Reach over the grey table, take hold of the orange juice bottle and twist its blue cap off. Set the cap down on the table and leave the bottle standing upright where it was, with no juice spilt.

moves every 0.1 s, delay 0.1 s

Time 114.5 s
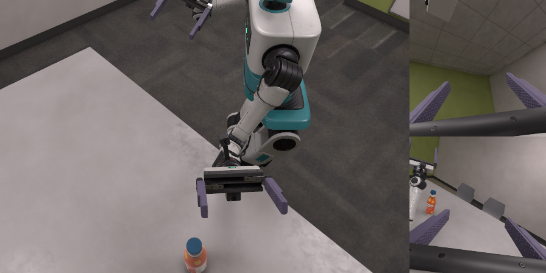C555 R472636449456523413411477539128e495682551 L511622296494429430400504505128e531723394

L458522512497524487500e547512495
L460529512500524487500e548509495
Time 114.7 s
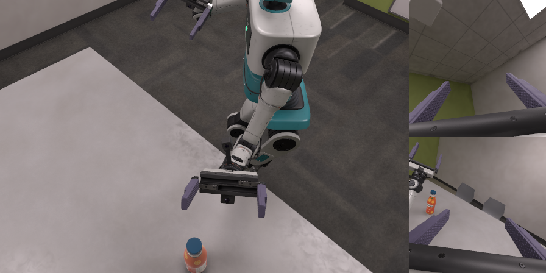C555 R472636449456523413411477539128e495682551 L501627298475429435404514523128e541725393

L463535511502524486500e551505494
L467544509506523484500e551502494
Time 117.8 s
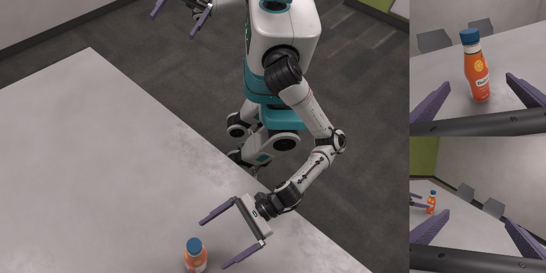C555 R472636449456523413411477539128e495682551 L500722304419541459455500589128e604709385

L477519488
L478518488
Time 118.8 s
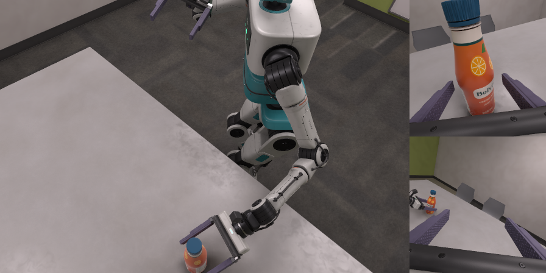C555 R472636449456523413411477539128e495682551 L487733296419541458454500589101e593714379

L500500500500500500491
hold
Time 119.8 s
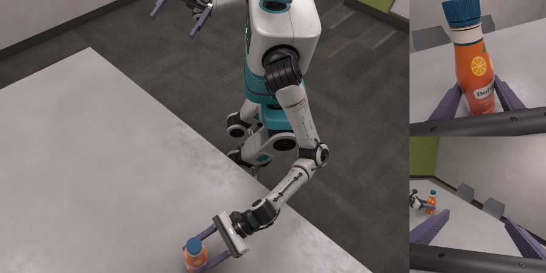C555 R472636449456523413411477539128e495682551 L486733296419541458454500589066e593714379

L500499500
L500496500
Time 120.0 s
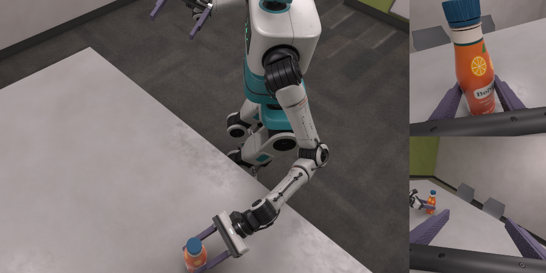C555 R472636449456523413411477539128e495682551 L486733296419541458454500589066e593714379

L500491500e503496496
L500487500
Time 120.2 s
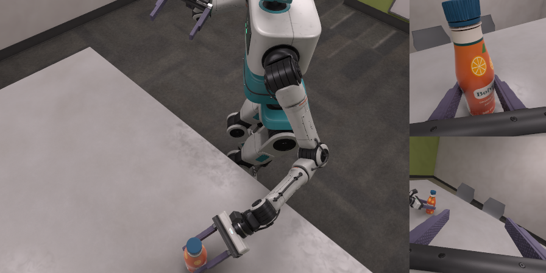C555 R472637449456523413411477539128e495682551 L487733296419541458454500589066e593713378

L500486500
L501491500
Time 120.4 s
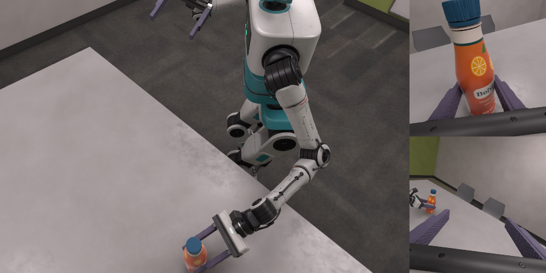C555 R472636449456523413411477539128e495682551 L487730296419541458454500589066e593712378

L500495500
hold
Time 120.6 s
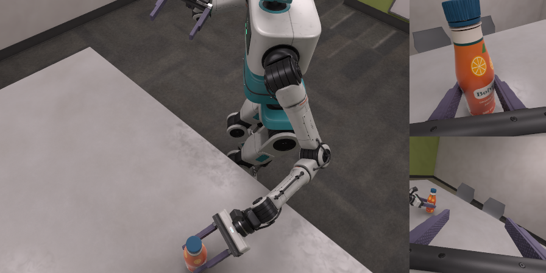C555 R472636449456523413411477539128e495682551 L487729296419541458454500589066e594712378

hold
R499503501500501495460 L496498508500502500500
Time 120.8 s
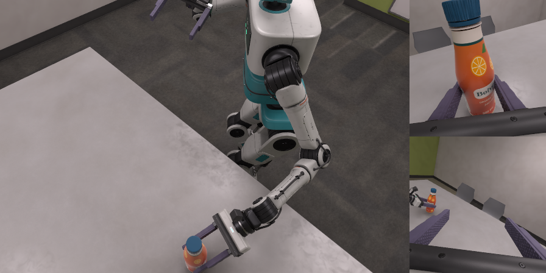C555 R472636449456523413411477539128e495682551 L487729296419541458454500589066e593712378

R497506501499503490460 L490498517500504499500
R494510502498506483460 L482499529500507498500
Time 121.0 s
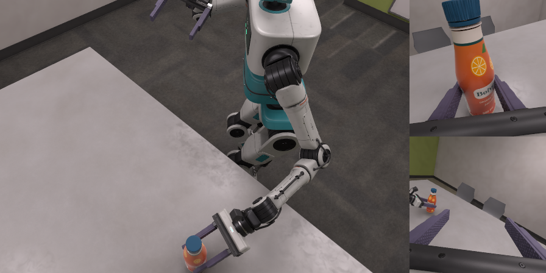C555 R472637449456525414410482540128e495682550 L485729299418541460456500590066e593712378

R493514502498509476500 L475499540501510498500
R492516503499511473463 L470499549501512498500e497500498
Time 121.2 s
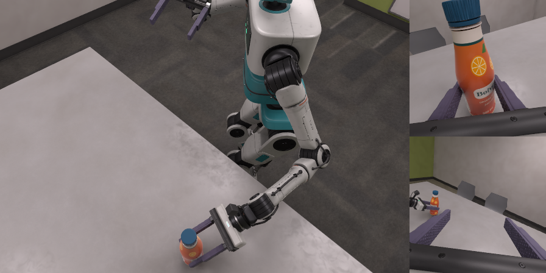C555 R470640450455530416411496545102e494681548 L481729305417543465461501592066e592713378

R492517503499512472500 L469499555500514498500
R491517503498513472500 L470499558500515498500
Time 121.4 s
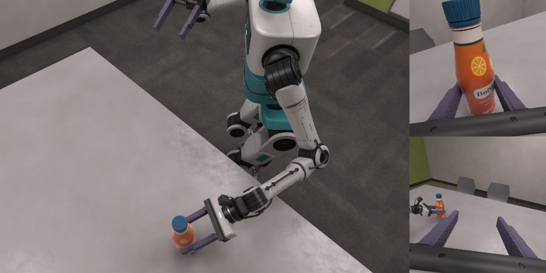C555 R468643450456539419416515553088e493680545 L474729317415545473470501595066e592713378

R491517503498515473500 L471499559501515498500
R492517503498516473500 L473499560501515498500
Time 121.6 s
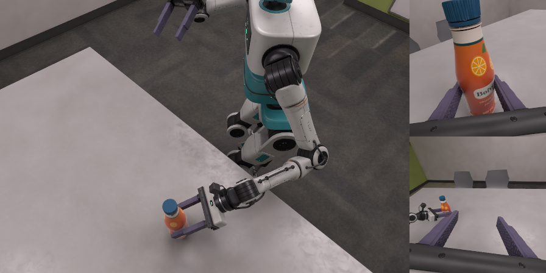C555 R466647451457546423427533560076e492679543 L467729329413546483481501598066e590714377

R493517503498517474500 L475499561501515499500e484511506
R493517503499518475500e495488495 L478499562500515499500
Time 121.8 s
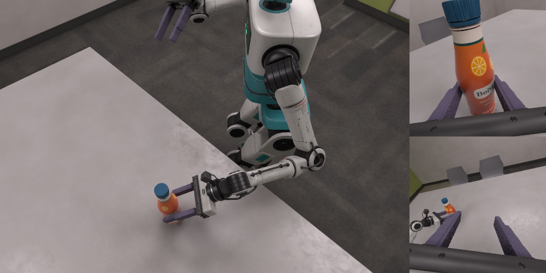C555 R465651451458554427443547568076e491678540 L462729343412548493492501600066e586716378

R492517504499519475500e495482504 L479498563500515499500
R492516504499520476500e495477511 L481498563501515500500
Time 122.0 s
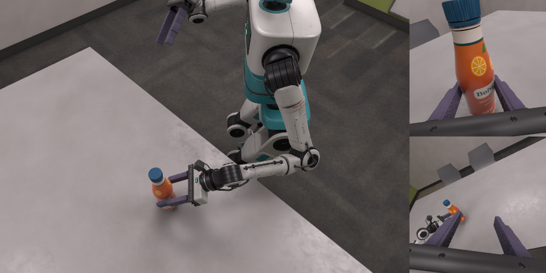C555 R463655452459561433463556574076e490674541 L457730356413549502503501600066e583718379

R493517504499521477500e495475508 L483498564501515500500
R493517504499522478500e496477506 L486498564501514500500
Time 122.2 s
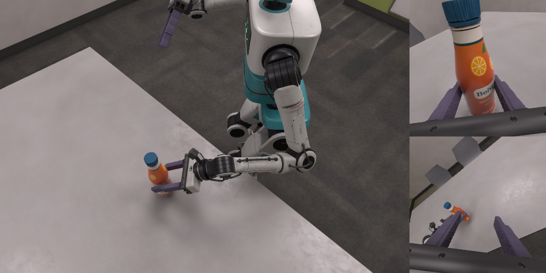C555 R461659452461568438486562578076e489669543 L453730370414549512514500599066e580719378

R493516504500523479500e496481500 L488498564501514501500
R494516504500524480500e497483499 L489498565501515501500
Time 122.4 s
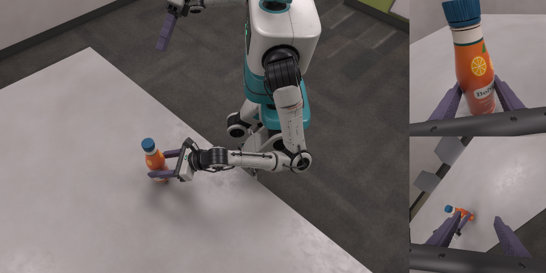C555 R459662453463575445510562578076e488664543 L450729384416549521524500597066e576720379

R494516503500525481500e497479498 L491499565501515501500
R493516504500525482500e498480500 L493498565502515502500
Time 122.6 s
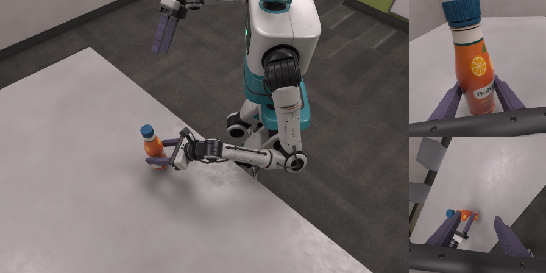C555 R458666454465580452533559574076e488660543 L447729398418549531535500594066e572722380

R494516505501526483500e498478497 L496498565502515502500
R494516504501527484500e498481493 L497498565502515502500
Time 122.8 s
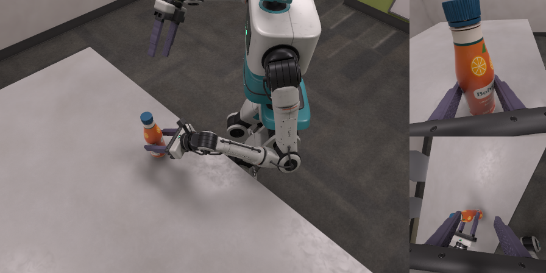C555 R456670455467585459554553565076e487655543 L446729413422547540545499589066e568723382

R494516503502527485500e498483492 L499499565502514502500
R494516504502527486500e499485490 L500498564502514502500
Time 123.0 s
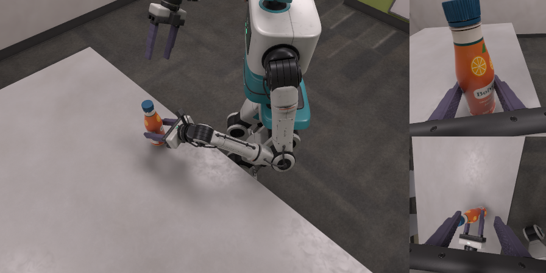C555 R455673456470589466572544553076e487652541 L445729427426546549555499584066e564724385

R495515504502528488500e499491487 L502497562502514503500
R495515504503526489500e499495485 L503498556502512503500
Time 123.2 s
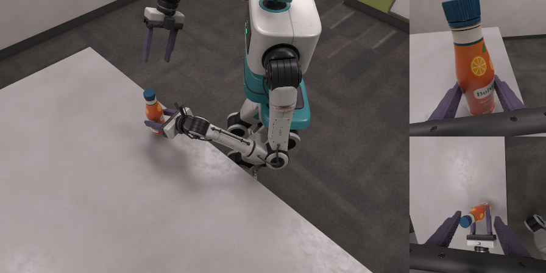C555 R454677457473593474586535537076e487650538 L445729441431544557563500577066e559726387

R496512503503523491500e500489489 L504497547502510502500
R497508502502517494500e500491492 L503497534502508501500
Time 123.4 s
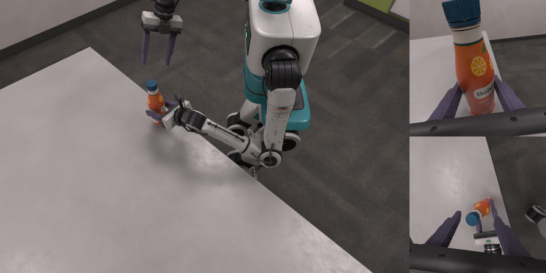C555 R452680457477595481594527520076e486647535 L446729452435542563570500572066e556727391

R498505502501511497500e500496495 L502499521501505501500
R499503501501505499500 L501499509
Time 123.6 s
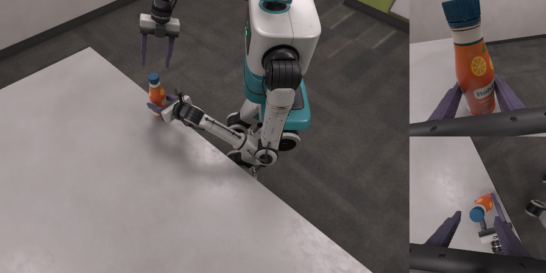C555 R452682458478596485597523510076e486646534 L446729459438541567574500568066e555727392

hold
R501499500500500500500
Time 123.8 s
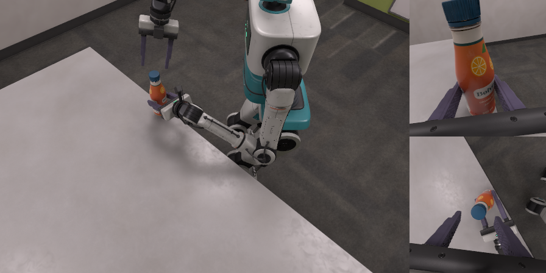C555 R452682458478597486597523507076e487646533 L447729460439541567574500567066e555728392

hold
R500501500500501500491
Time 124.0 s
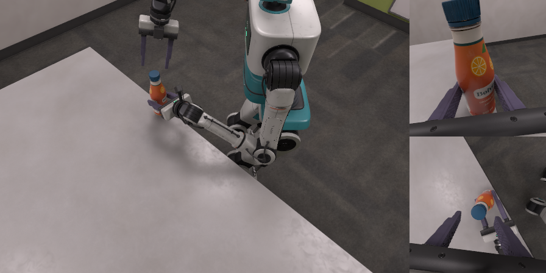C555 R452682458479597486597523507076e487646534 L447729460439541567574500567066e555728392

R498505499501504497500
R496509498502508494500
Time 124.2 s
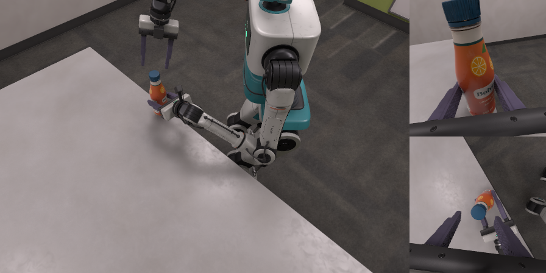C555 R452683458479597486597522505075e486646532 L447729460439541567574500567066e555728392

R496513497503512491500
R497516498503515490497
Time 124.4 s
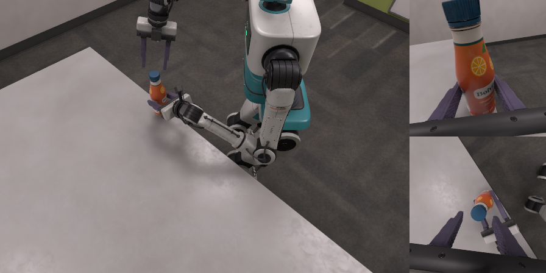C555 R451685457484598490599516499067e486646528 L446729460439541567574500567066e555728392

R498518499504516490500e501495481
R499518500505515491491e502495482
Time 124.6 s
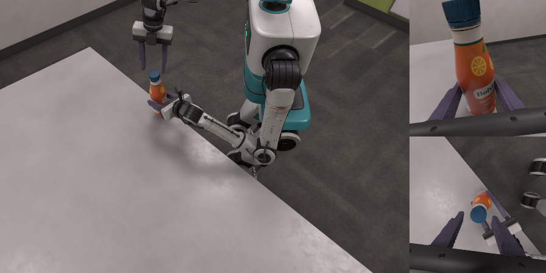C555 R450689457491599494599508487064e487646524 L446729460439541567574500567066e555727392

R500514500504512494500e502494488
R501510500503509496491e502494492
